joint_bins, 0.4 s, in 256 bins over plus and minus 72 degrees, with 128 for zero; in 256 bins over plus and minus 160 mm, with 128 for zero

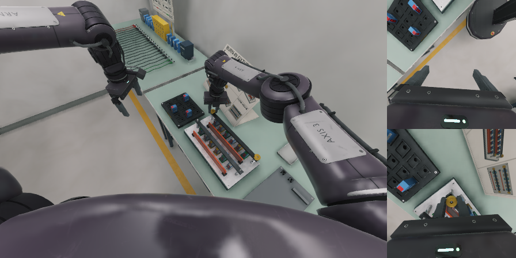R joints 86 -4 -114 31 -74 18 123, 627 -66 111, -1 0 -100, 9 -100 0, 26. L joints 128 45 -133 98 -72 24 38, 508 285 272, 0 -1 -100, -99 16 0, 110. Torso joints 845. Base. Camera 128 7 692, 54 4 -84, 7 -100 0

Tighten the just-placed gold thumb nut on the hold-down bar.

127 125 129 122 126 128 134 39 128 128 128 128 128 128 128 254 128 128 128 128
